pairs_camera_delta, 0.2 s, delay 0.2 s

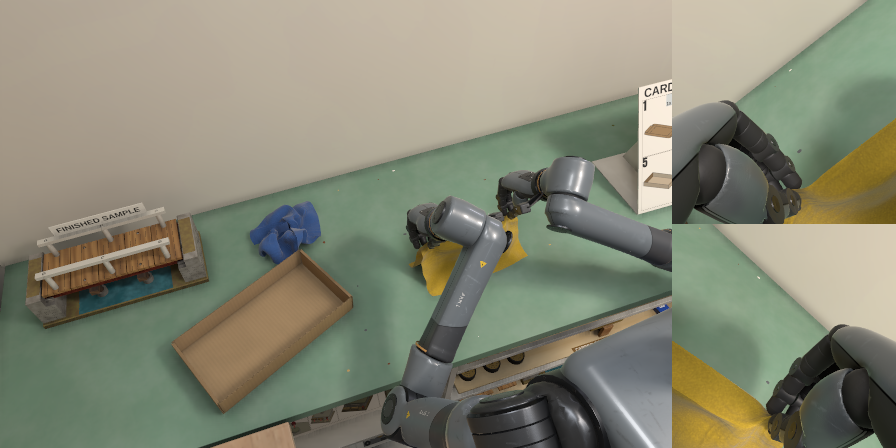R 381 -27 1181, 7 63 77, -39 -70 60, 0, tips 16 41 121, 24 54 124, 6 53 123, -13 50 121. L 201 36 1146, 7 63 77, 36 71 -61, 0, tips 17 -40 122, 24 -55 125, 6 -54 124, -13 -49 121. Camera 1027, -7 -63 -77

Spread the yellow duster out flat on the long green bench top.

R: position x=+5 y=-3 z=-34 rotation rx=+0.0 ry=+0.1 rz=-0.1 thumb thumb_x=+2 thumb_y=+10 thumb_z=-3 index index_x=-1 index_y=-9 index_z=-3 middle middle_x=+0 middle_y=-2 middle_z=+0 ring ring_x=+0 ring_y=+0 ring_z=+0 | L: position x=+6 y=-4 z=-35 rotation rx=-0.1 ry=+0.0 rz=+0.0 thumb thumb_x=+2 thumb_y=-12 thumb_z=-4 index index_x=-1 index_y=+10 index_z=-4 middle middle_x=+0 middle_y=+3 middle_z=-1 ring ring_x=+0 ring_y=+1 ring_z=+0
